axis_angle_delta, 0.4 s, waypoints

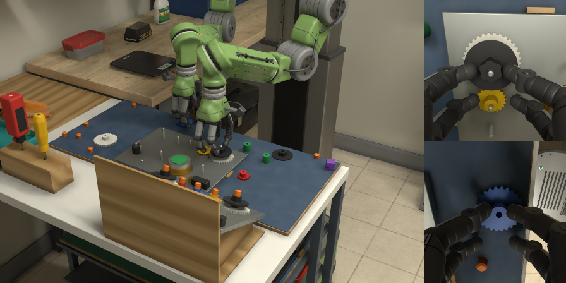R 397 -83 33, 1 0 -100, -99 -12 -1, 13, tips 21 -10 148, 18 19 147, -18 22 146, -18 -22 147. L 500 102 55, 0 0 -100, 99 11 0, 25, tips 19 15 145, 18 -27 146, -18 -25 146, -18 25 146. Base. Camera 1470 883 793, -67 -54 -50, -63 78 -1

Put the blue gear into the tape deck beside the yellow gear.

right position: -0.1 0.0 -0.1; rotation: 0.30 0.94 -0.15 0.2; gripper: 0.0; thumb: 0.0 0.4 -0.1; index: 0.0 -0.5 -0.1; middle: 0.0 0.0 0.0; ring: 0.0 0.0 0.0
left position: 0.5 2.9 2.2; rotation: -0.47 -0.82 0.31 0.1; gripper: 3.0; thumb: 0.0 0.8 0.1; index: 0.0 0.3 0.0; middle: 0.0 0.2 0.0; ring: 0.0 -0.2 0.0
base: 0.0 0.0 0.0
